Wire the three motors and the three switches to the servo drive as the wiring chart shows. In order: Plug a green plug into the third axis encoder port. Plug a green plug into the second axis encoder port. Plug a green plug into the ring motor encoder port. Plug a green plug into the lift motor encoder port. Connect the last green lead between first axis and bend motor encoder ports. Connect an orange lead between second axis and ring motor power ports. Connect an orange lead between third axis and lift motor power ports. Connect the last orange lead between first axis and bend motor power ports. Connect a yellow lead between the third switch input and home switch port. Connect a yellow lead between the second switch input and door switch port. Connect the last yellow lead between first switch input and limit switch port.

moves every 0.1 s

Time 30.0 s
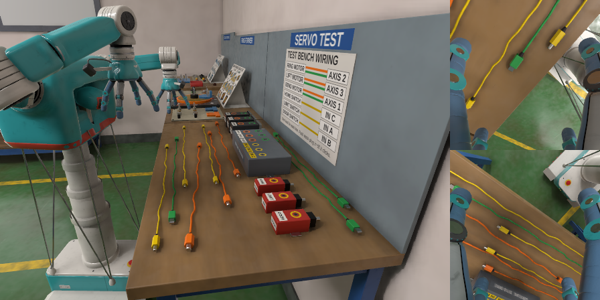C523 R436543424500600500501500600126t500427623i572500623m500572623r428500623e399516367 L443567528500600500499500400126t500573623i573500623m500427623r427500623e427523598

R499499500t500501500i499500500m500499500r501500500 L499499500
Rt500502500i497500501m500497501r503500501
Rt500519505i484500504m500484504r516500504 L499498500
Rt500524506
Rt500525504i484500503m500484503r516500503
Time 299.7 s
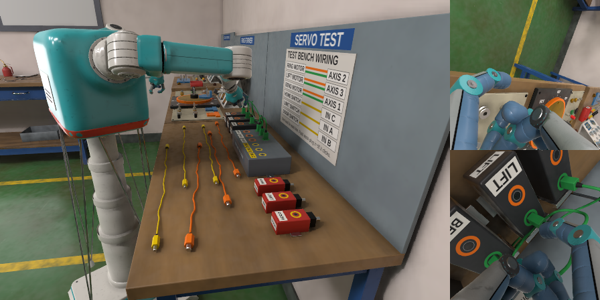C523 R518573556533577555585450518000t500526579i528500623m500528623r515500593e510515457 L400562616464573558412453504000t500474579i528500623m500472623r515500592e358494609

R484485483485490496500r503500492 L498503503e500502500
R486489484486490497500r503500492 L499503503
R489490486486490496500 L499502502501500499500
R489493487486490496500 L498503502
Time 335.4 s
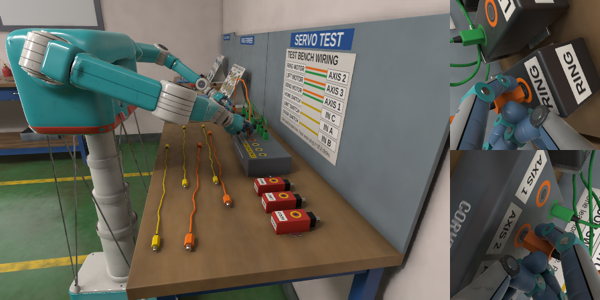C523 R524588500564558550572433486000t500526579i523500628m500515624r514500593e470535407 L508589594573561470432560457000t500474579i520500627m500481625r515500593e410517624

R500502500
hold
R500501500 L499501500
R500502500
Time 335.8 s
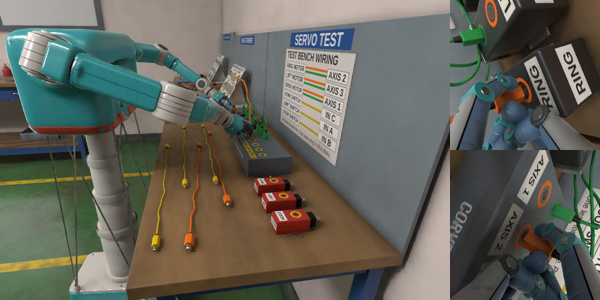C523 R524588500564558550572433486000t500526579i523500628m500515624r515500592e470535407 L508589594573561470432560457000t500474579i520500627m500481625r515500593e410517624

hold
R500499500 L500499500500500500500
hold
hold
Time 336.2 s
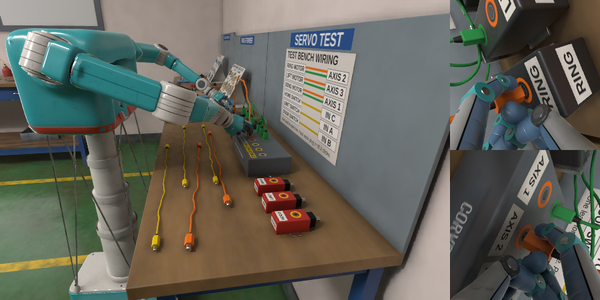C523 R524588500564558550573433486000t500526579i523500628m500515624r514500593e470535407 L508589594573561470432560457000t500474579i520500627m500482625r515500592e410517624

hold
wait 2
Li507500501m500492501
Li508500500m500493499
hold
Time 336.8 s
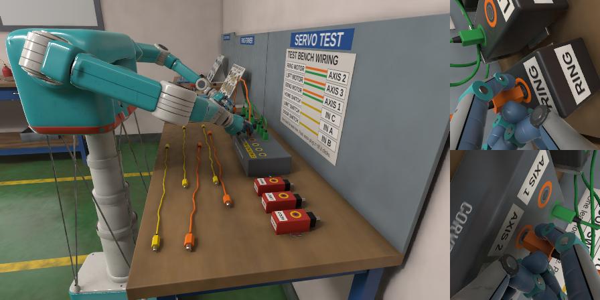C523 R524588500564558550573433486000t500526579i523500628m500515624r515500592e470535407 L508589594573561470432560457000t500474579i524500627m500477625r515500593e410517624

Li505500499m500493499
Li502500499m500496500
Li501500498m500498499
hold
Li500500498
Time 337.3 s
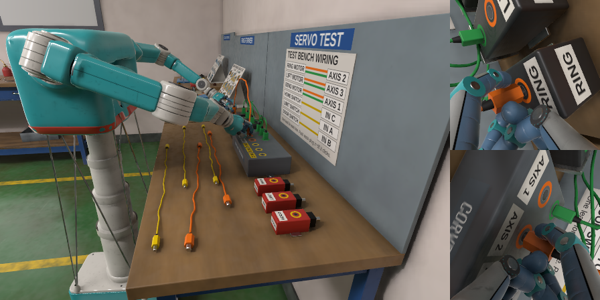C523 R524588500564558550573433486000t500526579i523500628m500515624r514500593e470535407 L509589594573561470432560457000t500474578i528500625m500473624r515500592e410517624

hold
Lm500499500
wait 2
Ri504500499m500506499
Ri506500499
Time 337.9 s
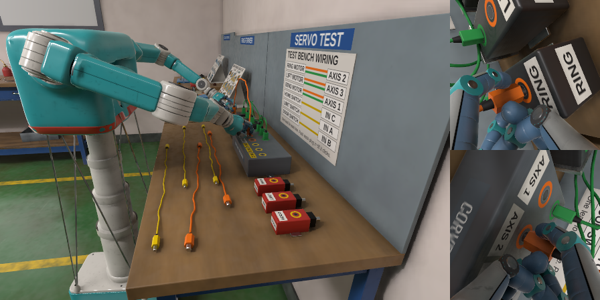C523 R524588500564558550573433486000t500526579i525500628m500517624r515500592e470535407 L509589594573561470432560457000t500474579i528500624m500472624r515500592e410517624

Ri506500499m500506499
Ri505500499m500506499
R499497500t500498506i501500498m500508500
Ri499500498
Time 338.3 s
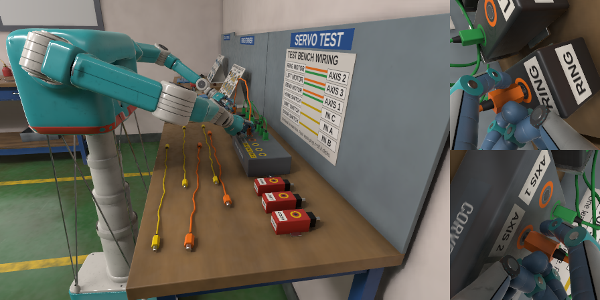C523 R524588500564559550573433486000t500526579i529500626m500525623r515500593e470535407 L509589594573561470432560457000t500474578i528500624m500472624r515500592e410517624

Ri499500498
Ri499500498
hold
Ri500500499
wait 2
R499495500t500498506 L499496500
R499492500 L499493500
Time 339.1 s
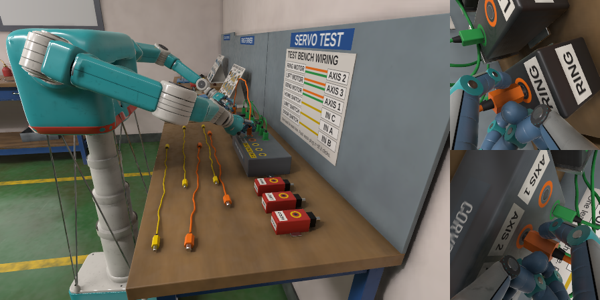C523 R524588500564558550573433486000t500526578i528500623m500528623r515500592e470535407 L509589594573561470432560457000t500474579i528500624m500472624r515500592e410517624

R500490501500500502500t500497506 L500489500500500501500
R500488502500500504500 L500487500500500502500
R501487502501501507500 L501487499499500504500
R501487502501501510500t500498507 L502487499499500505500
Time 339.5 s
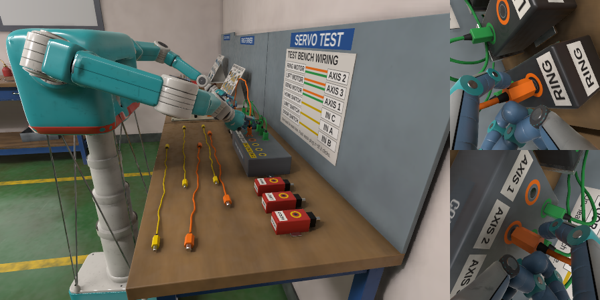C523 R524584501560562550577437485000t500525578i528500623m500528623r515500592e471531407 L509585594571564469430557457000t500474578i528500624m500472624r515500593e410514625

R501490502501500510500 L502488499500500505500
R500493502502500509500 L501491499500500505500
R500496501501501506500 L500495499499500504500
hold
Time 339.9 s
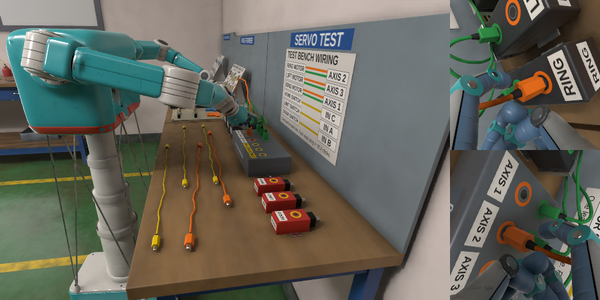C523 R525581501552568551584448483000t500526579i528500623m500528623r515500592e473526408 L510582594566568469426551456000t500474579i528500624m500472624r515500592e411512624

L500498500500500500500
hold
Rt500498506
L499498500
hold
Li494500501m500506501
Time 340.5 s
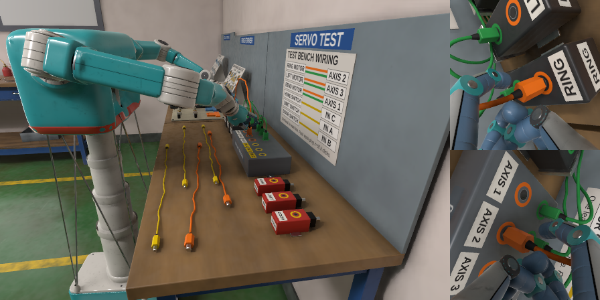C523 R525581501552569551584448484000t500526579i528500623m500528623r515500592e473526409 L510582594566569469426551456000t500474578i528500624m500472624r515500593e411512624

hold
Li494500501m500506501
Li492500499m500508499
Li491500499m500509499
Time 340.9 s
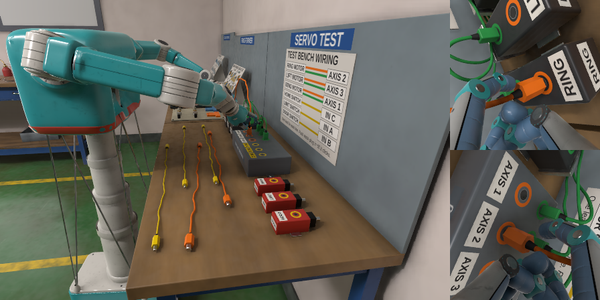C523 R525581501552569551584448484000t500526579i528500623m500528623r515500592e473526409 L510582594566568469426551456000t500474579i521500625m500479625r515500592e411512624

Li491500498m500510498
Li490500498m500510498
Li490500497m500510497
Li490500497m500510497
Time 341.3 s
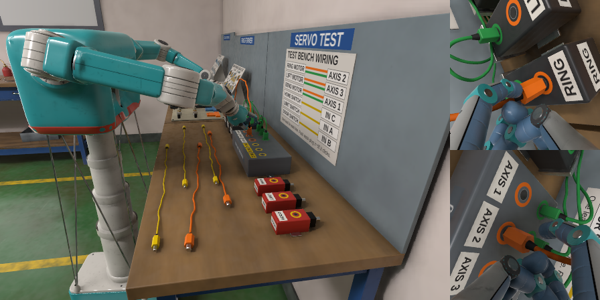C523 R524581501552569551584448484000t500526578i528500623m500528623r515500592e473526409 L510581594566568469426551456000t500475579i513500623m500487624r515500593e411512624

Li489500496m500511496
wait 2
Ri494500501m500494501 Li491500495
hold
Ri494500501m500494501 Li491499496
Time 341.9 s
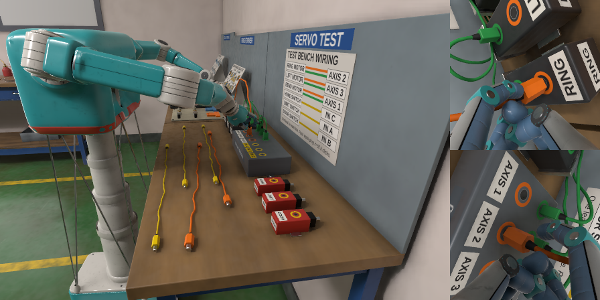C523 R524581501552569551584448484000t500526579i524500624m500525624r515500592e473526409 L510581594566568469426551456000t500475579i511500624m500487624r515500593e411512624

Ri492500500m500492500
Ri491500499m500491499
Ri491500498m500491498
Ri490500497m500490497
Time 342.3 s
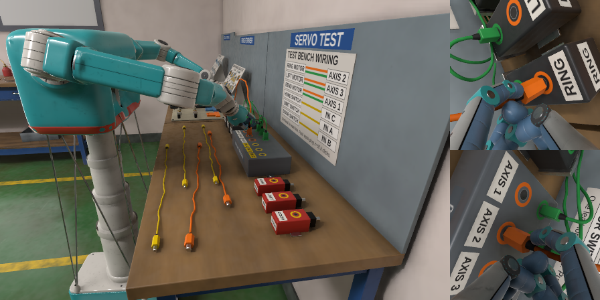C523 R524581501552569551584448484000t500526578i517500624m500517624r515500592e473526409 L510581594566568469426551456000t500475579i511500624m500487624r515500593e411512624

Ri490500497m500490497
Ri490500497m500490497
Ri490500496m500490497
Ri490500495m500490496
hold
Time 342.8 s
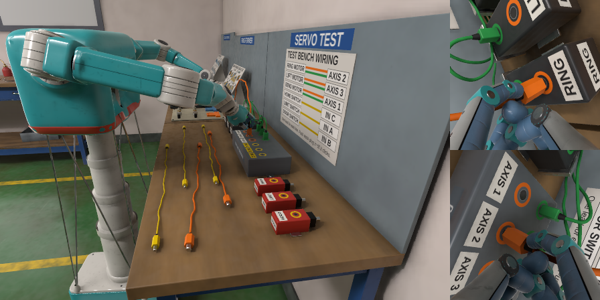C523 R524581501552569551584448484000t500525579i512500623m500513624r515500592e473526409 L510581594566568469426551456000t500475579i511500624m500487624r515500593e411512624

Rt500498506m500490496
Ri490500496 L499500500
L499501500
hold
L500501500
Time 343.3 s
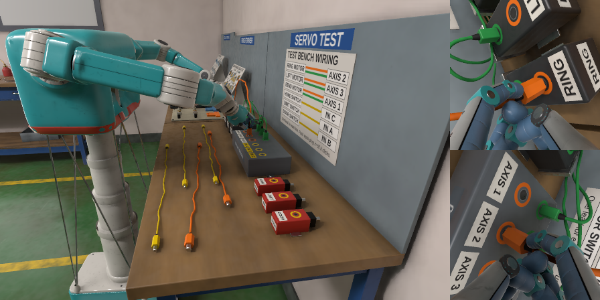C523 R524581501552569551584448484000t500525579i511500624m500513624r514500593e473526409 L510581594566568469426552456000t500475579i511500624m500487624r514500593e411512624

L500502500
L500503500
hold
L499504501
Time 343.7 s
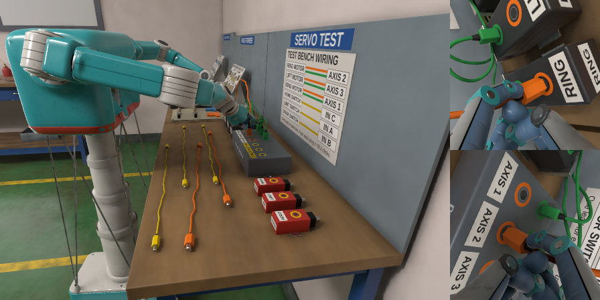C523 R524581501552569551584448483000t500525579i511500624m500513624r515500593e473526409 L510582594566568469426552456000t500475579i512500624m500487624r514500593e412512624

hold
L498504500
L498505500
hold
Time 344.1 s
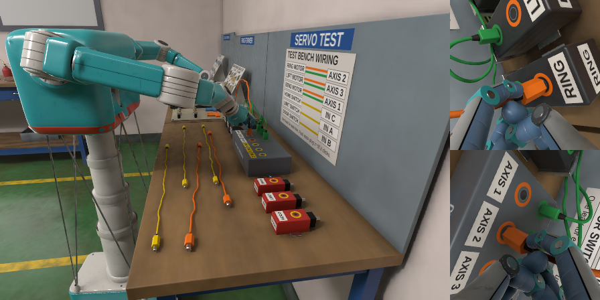C523 R524581501552569551584448483000t500525579i511500624m500513624r514500593e473526408 L510582593567568469427552456000t500475579i512500624m500487624r515500593e412512624

L499506501
hold
L498506501
L498507501t500502505
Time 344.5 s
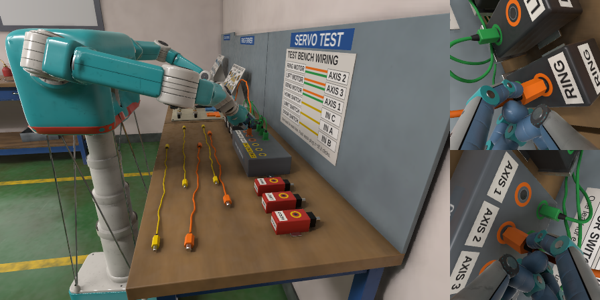C523 R524581501552569551584448483000t500525579i511500624m500513624r514500593e473526408 L510582593567567469427552456000t500475579i512500624m500487624r514500593e412513624

hold
L498508501
hold
L499506500
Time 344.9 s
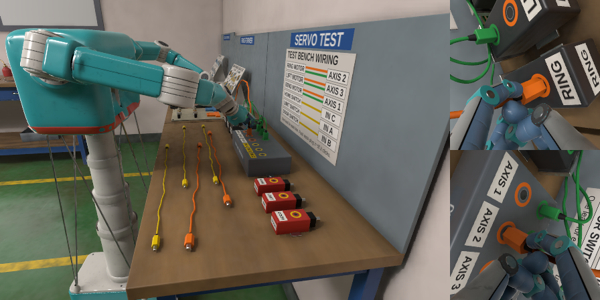C523 R524581501552569551584448483000t500525579i511500624m500513624r515500592e473526408 L510583594567567469427552456000t500475579i512500624m500487624r515500593e412513624

L499507500
L499508500
hold
L499509500
L499510500
hold
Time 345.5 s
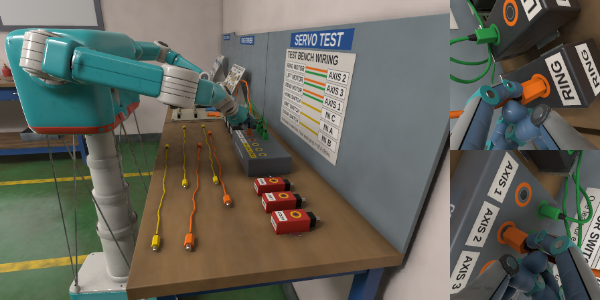C523 R524581501552569551584448483000t500525579i511500624m500513624r514500593e473526409 L510583594567567469427553456000t500475579i513500624m500487624r514500593e412514624

L499511500
hold
L500500501500500501500t500501506
hold
hold
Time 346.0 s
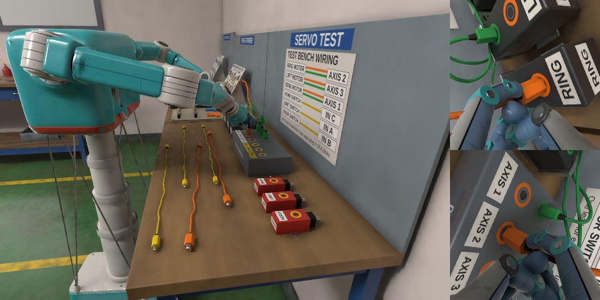C523 R524581501552569551584448484000t500525579i511500624m500513624r514500593e473526409 L510583594567567468427553456000t500475579i512500624m500487624r515500593e411513624

hold
L500501500
hold
hold
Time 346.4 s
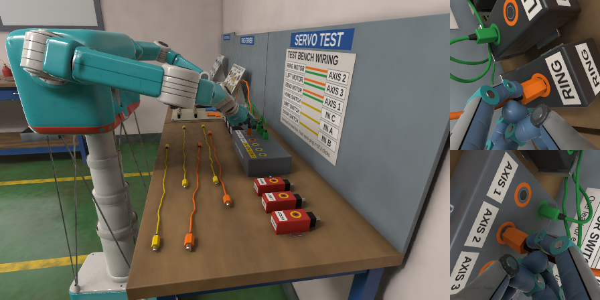C523 R524581501552569551584448484000t500525579i511500624m500513624r514500593e473526409 L510583594567567469427553456000t500475579i512500624m500487624r514500593e411513624

R500500500 L499501500501500502500
hold
R500501500
hold
R500502500 L499501500
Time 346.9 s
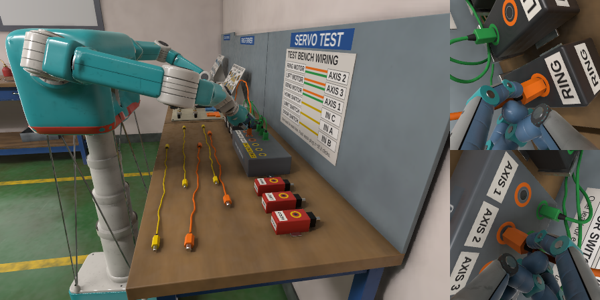C523 R524581501552568551584448483000t500525579i511500624m500513624r515500592e473526408 L510583594566568469426552456000t500475579i512500624m500487624r515500593e412513624

hold
R500503500
hold
R499504500
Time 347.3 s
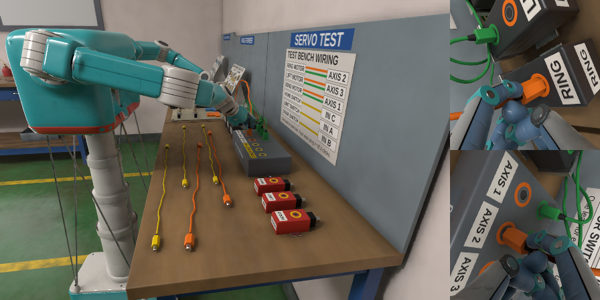C523 R525581501553568551584448483000t500525579i511500624m500513624r514500593e473526409 L510583594566568469426552457000t500475579i512500624m500487624r514500593e412513624

R499505500
hold
R500505500
hold
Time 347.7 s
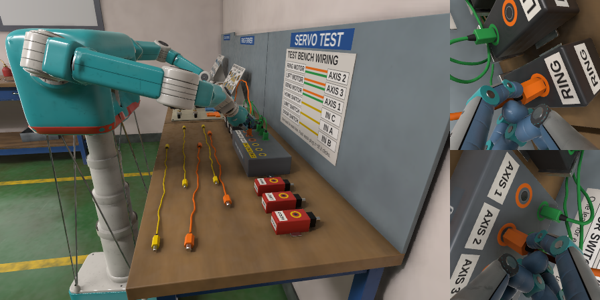C523 R524582502553568551584448483000t500525579i511500624m500513624r515500593e473527409 L510583594566568469426552457000t500475579i512500624m500487624r514500593e412513624

R500506499
hold
R500506499
R500507499
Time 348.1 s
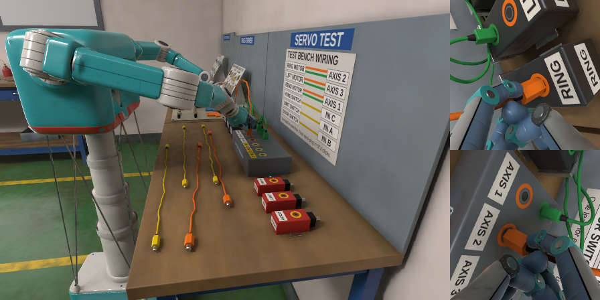C523 R525582502553568551584448483000t500525579i512500624m500513624r514500593e473527409 L510583594566568469426552457000t500475579i512500624m500487624r515500593e412513624

R499507499r504500491
R499507499
R500506499
R500506499
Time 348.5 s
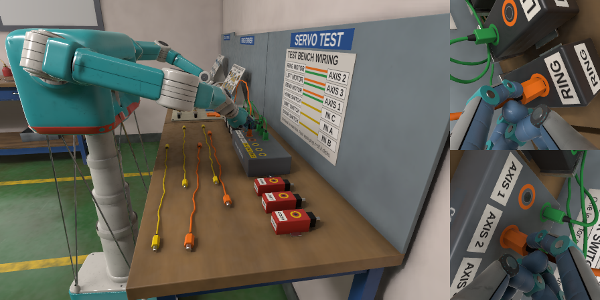C523 R525583502553568551584448483000t500525579i512500624m500513624r515500593e472528409 L510583594566568469426552457000t500475579i512500624m500487624r514500593e412513624

hold
R499507499
hold
R499507498
R499508498
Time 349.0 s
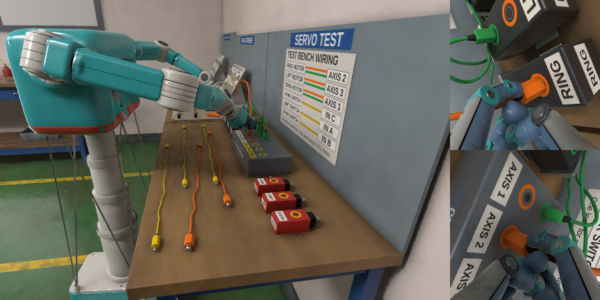C523 R525584502553567552583448483000t500525579i512500624m500513624r515500593e472528409 L510583594566568469426552457000t500475580i512500624m500487624r515500593e412513624

R499509499
R499510499
hold
R499511499 Lt500502505
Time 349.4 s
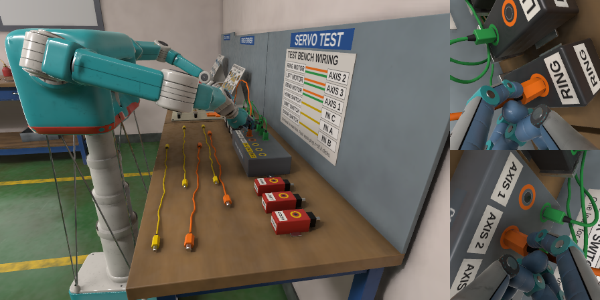C523 R525584502553567552583447483000t500525579i512500624m500513624r515500593e472528409 L510583594566568469426552457000t500475579i512500624m500487624r514500594e412513624

R499512498
R501499500500500500500 L501500500500500500500r504500491
hold
hold
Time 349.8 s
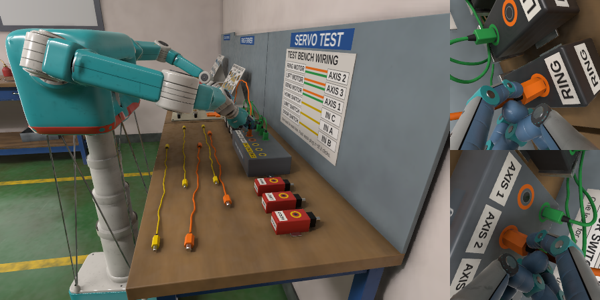C523 R525583502553567552583447483000t500525579i511500624m500513624r515500593e472529409 L510583594567568469427552457000t500475579i512500624m500487624r514500593e412513624

R500501500
hold
hold
Lt500501506i506500500m500494500
hold
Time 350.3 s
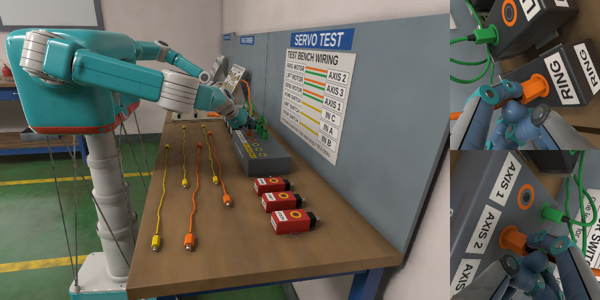C523 R525583502553567552583447483000t500525579i511500624m500513624r515500593e472529409 L510583594566568469426552457000t500475579i514500624m500485624r515500593e412513624

Li506500500m500494500
Lt500502505i506500499m500494499
Li506500499m500493499
Li507500500m500492500
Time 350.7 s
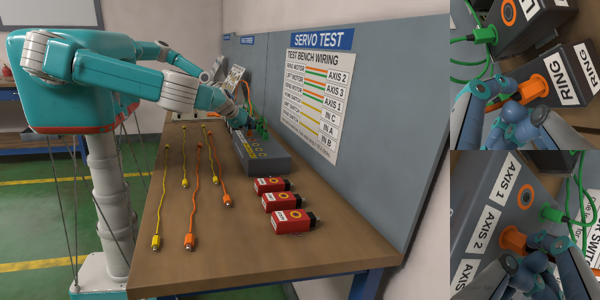C523 R525583502553567552583447483000t500525579i511500624m500513624r515500593e472529409 L510583594566568469426552457000t500474579i521500623m500478623r515500593e412513624

Lt500502506i508500500m500491500
Li508500500
hold
hold
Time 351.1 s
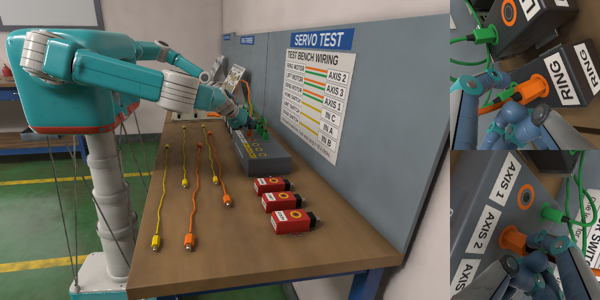C523 R525583502553567552583447483000t500525579i511500624m500513624r514500593e472529409 L510583594566568469426552457000t500474580i529500623m500470623r515500593e412513624

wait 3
Lt500502505
hold
Lt500502506
hold
hold
Ri506500500m500506500
hold
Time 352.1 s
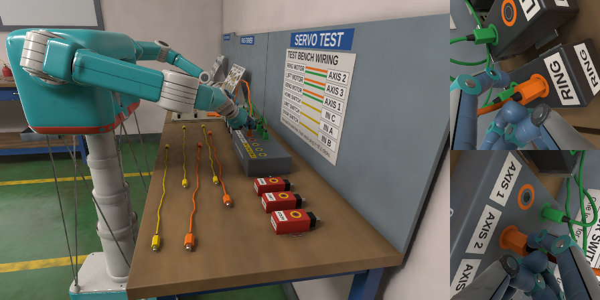C523 R525584502553567552583447483000t500525579i513500623m500515624r515500593e472529409 L510583594566568469426552457000t500474580i530500623m500470623r515500593e412513624

Rt500498505i506500499m500506499r504500491
Ri506500499m500506499
Rt500498506i506500499m500508500 L500498500
Ri507500500m500510502 Lt500503505
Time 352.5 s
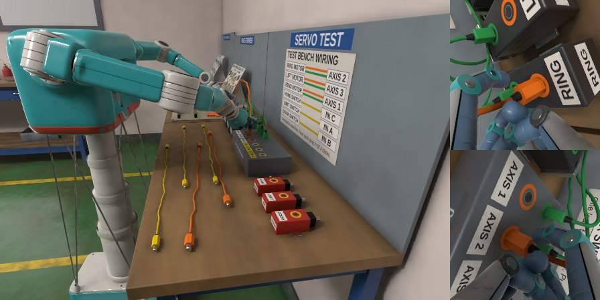C523 R525584502553567552583447483000t500525579i520500622m500523623r515500593e472529409 L510584594566568469426552457000t500474579i530500623m500470623r515500593e412513624

Ri510500501m500508501
Ri509500501 Lt500502506
hold
Lt500502506
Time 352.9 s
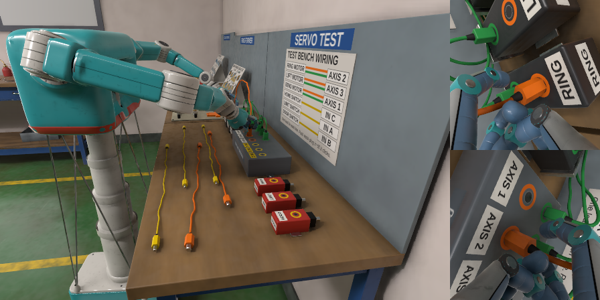C523 R525584502553567552583447483000t500525579i529500623m500529624r515500593e472529409 L510583594566568469426552457000t500474580i530500623m500470623r515500593e412513624

Rm500501499
hold
R498497499 L498498500
R495494496 L494495503
R491491491 L488491506
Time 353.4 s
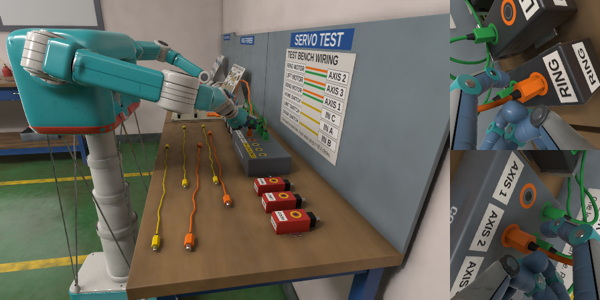C523 R524583501553567552583447483000t500526579i530500623m500530623r515500593e472529408 L509583595566568469426552456000t500474579i530500623m500470623r515500593e411512624

R485487486 L481487507t500502506
R480483480 L476484504
R478480475496498501500e500481472 L473482498503502502500
R477480473492496502500 L473480493506505505500
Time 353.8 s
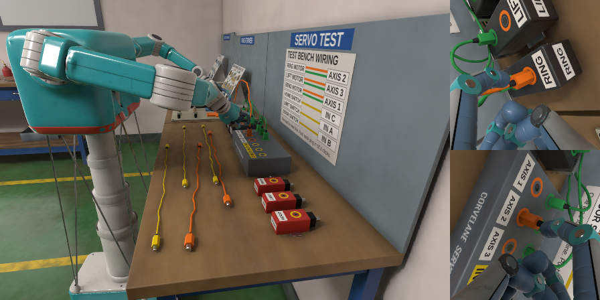C523 R515576491552569550584447487000t500525579i530500623m500530623r515500593e472524397 L498576595564571470424552460000t500474579i530500623m500470623r515500593e403505626

R478481472489494504500 L475481489509506508500
R479483472487494505500 L478483486511507509500
R483485474486494505500 L482485486511508510500
R486488474485493505500t500498506e499468493 L484487487511508510500
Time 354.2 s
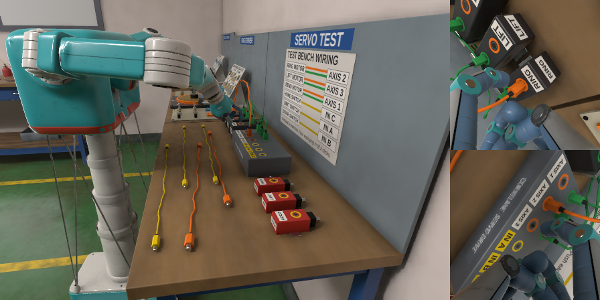C523 R507570479543581540588452505000t500525579i530500623m500530623r515500593e472511389 L489570589550583476414545477000t500474579i530500623m500470623r515500593e400497626

R490492474485494506500 L488492486511507510500
R492496473485494506500 L491496486512507510500
R493498474486494505500t500498506 L493498486512508510500
R494498475486494505500 L494498486511508510500
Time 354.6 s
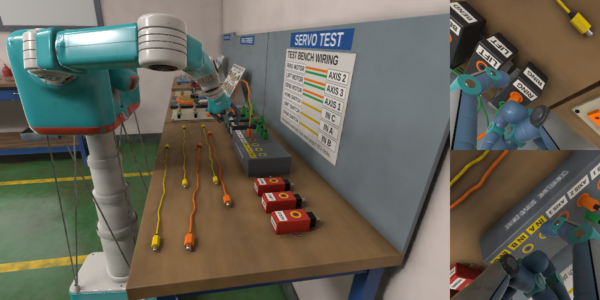C523 R504569467533591524590462522000t500526579i530500623m500530623r515500593e471501386 L485569584535593487406534494000t500474579i530500623m500470623r515500593e405498625

R495499476485493505500 L494499487511508510500
R496499477485493505500 L494499487512508510500
R497500478486493505500 L495500487512508510500
R497500479486494505500e500490504 L496500487511507510500
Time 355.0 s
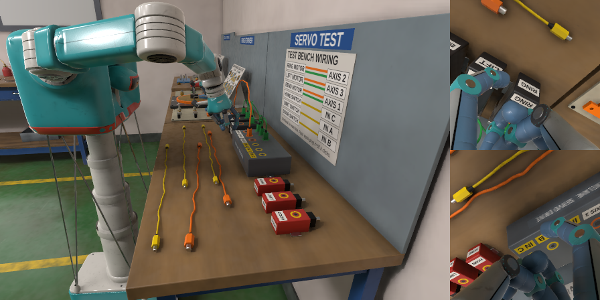C523 R502570456524597506589476539000t500526579i530500623m500530623r515500593e470497386 L483570578519598500402519510000t500474579i530500623m500470623r515500593e415500622

R497500480486494505500 L497501487511508510500
R497500481486493505500 L497501487511508510500e529502486
R498500480486493505500 L497501487512508509500
R498501478485493505500 L498501487512508509500
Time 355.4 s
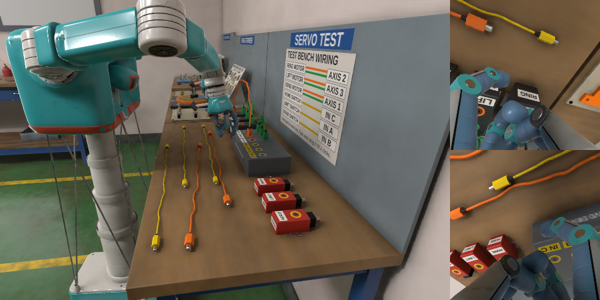C523 R501571447517598487585492552000t500526579i530500623m500530623r515500593e470494388 L481571573505599516403501524000t500474579i530500623m500470623r515500593e428502616

R498502478485493504500 L498502487511508510500
R499502479486493504500 L498501487511508510500
R500502478486494505500 L498502486512508509500
R499502475485494505500 L499503486512507509500
